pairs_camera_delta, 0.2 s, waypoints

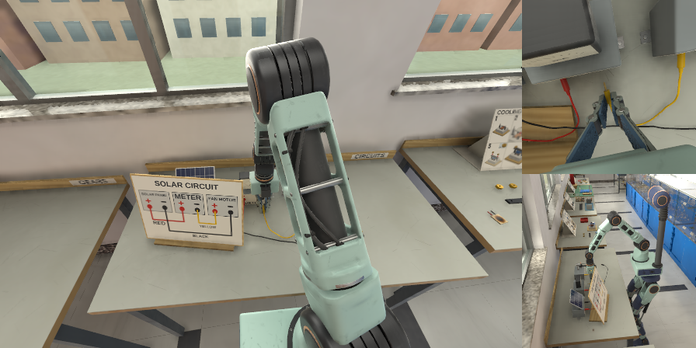R 10 136 812, 0 71 70, 99 -10 10, 10. Base. Camera 728, 0 -71 -71

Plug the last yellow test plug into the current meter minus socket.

position x=-2 y=-6 z=+11 rotation rx=+0.5 ry=+2.2 rz=+2.2 grip=-10 | base forward=+0 left=+0 turn_left=+0.0
